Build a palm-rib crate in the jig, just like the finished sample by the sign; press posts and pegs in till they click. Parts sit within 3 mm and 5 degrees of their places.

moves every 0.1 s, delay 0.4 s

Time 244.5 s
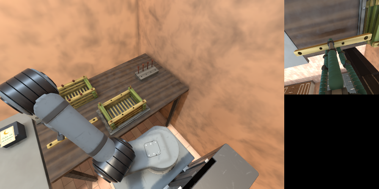C554 R405681318499600501540500592035e436560298

R531498543
R530498543
R530498543
R530498543
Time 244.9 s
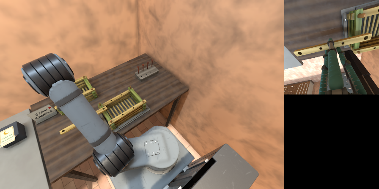C554 R417678337499600500540500592035e444559310

R530498543
R530498544
R530498543
R530498542
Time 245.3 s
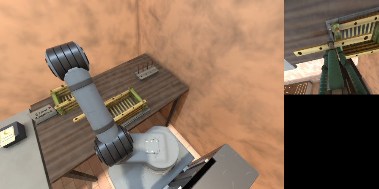C554 R431678355500600500540500592035e451559323

R528498539
R521498530
R513499519501499500500
R505499508
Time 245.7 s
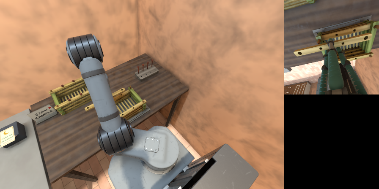C554 R444677374500600500540500592035e459560336

R501499502
hold
hold
hold
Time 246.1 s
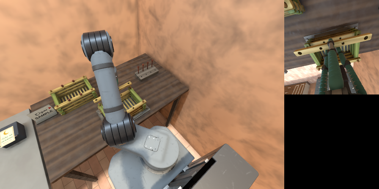C554 R453676387500600500540500592035e465562345

R504502495
R507505491
R506507492
R502508497
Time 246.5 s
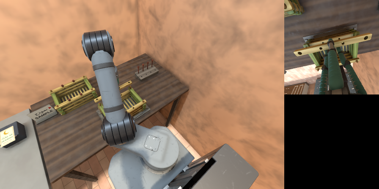C554 R453676388500600501540500592035e465562345

R500510500
R500511501
R500513500e498510503
R500515500
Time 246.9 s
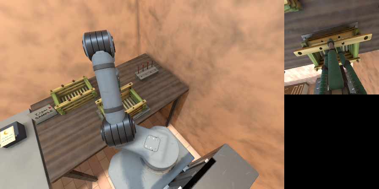C554 R455678385500600501539499592035e466562345

R500513500
R500508500
hold
R500501500
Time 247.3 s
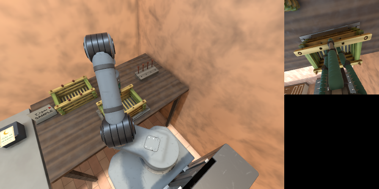C554 R455683385500600500540500592035e465565346

R500500500
hold
R500500500500500500514
R500500500500500500510
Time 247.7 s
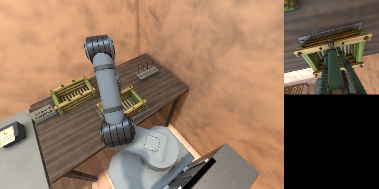C554 R455686385500600500540500592035e465567348

hold
R500500500
R500499500
R500491500
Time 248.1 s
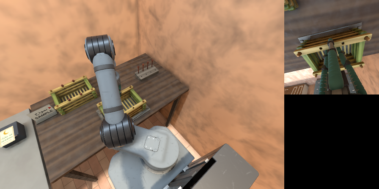C554 R455687385500600500540500592039e465567348

R501483501
R503478507502504500500
R506478514505508499500
R509485521508513499500
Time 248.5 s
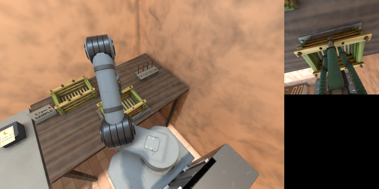C554 R455686385500600500540500592045e465567348

R510494525509515499500
R511499528510516498500
R511500529511517498500
R511500528511517498500
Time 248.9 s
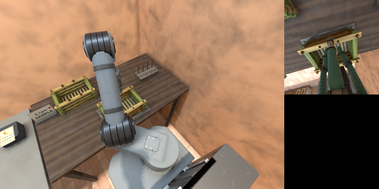C554 R457677389501600506547495588045e466563344

R511500527511516498500
R512500528511516498500
R511500528511516498500
R512499528512517498500
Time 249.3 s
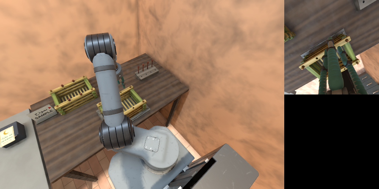C554 R462676401506598519567482572045e467564344

R512499528512517498500
R512499528511516498500
R512499528511516498500
R512500528512517498500
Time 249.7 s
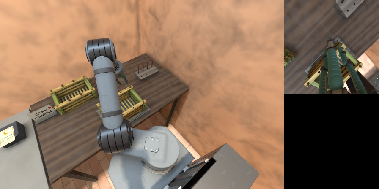C554 R467676413514594532581471551045e466569345

R511499527512517498500
R512499527511516498500
R512499528511516498500
R512500528511517497500
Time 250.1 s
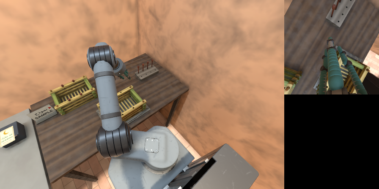C554 R472676425525588541590463524045e464576347

R512500527512517497500
R512499527512516498500
R512499526511516498500
R511499526511515498500
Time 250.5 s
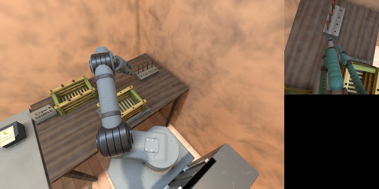C554 R477676436538580546591459496045e461587351

R511500525510514498500
R508500519508511499500
R506500513506507499500
R502500506503503500500
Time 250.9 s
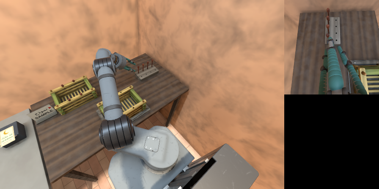C554 R482675448552571547585460467045e459599359

hold
hold
R500500500
hold
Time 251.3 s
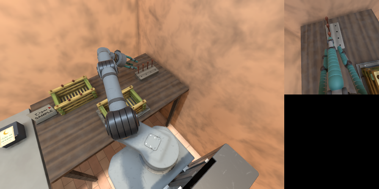C554 R485675455560566545578462451045e459609367

hold
hold
R504504503500500499487
R508508506
R512513510
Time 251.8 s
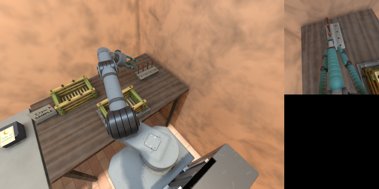C554 R485675455560566545579463450045e459610368

R513515512
R513514510500500499500
R510511508
R504506505
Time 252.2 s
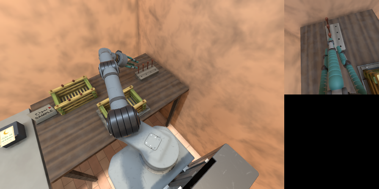C554 R488678457561565545578462450034e460612369

hold
hold
hold
R501500500501500500468
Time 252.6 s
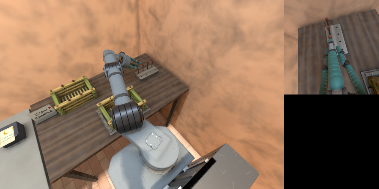C554 R492683461562565545577461450032e464617373

hold
hold
hold
hold
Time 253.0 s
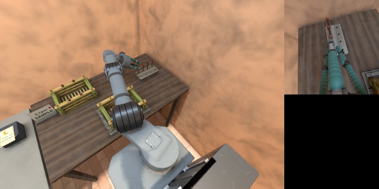C554 R492683461561565545578461450032e464618374

hold
hold
hold
R500498500
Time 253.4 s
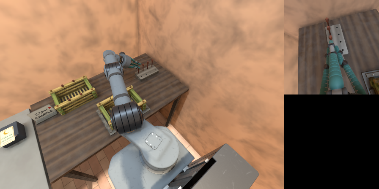C554 R492683461561564546578462450020e464618373

R500492500
R499483500
R500468500
R500455499
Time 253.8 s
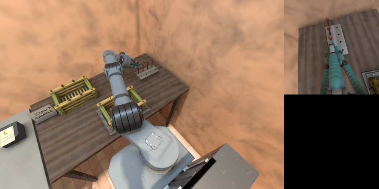C554 R492683461561564546578462450018e464618373

R500448498
R499448495e499467492
R497456482499502500500e495469483
R494467466499504500500
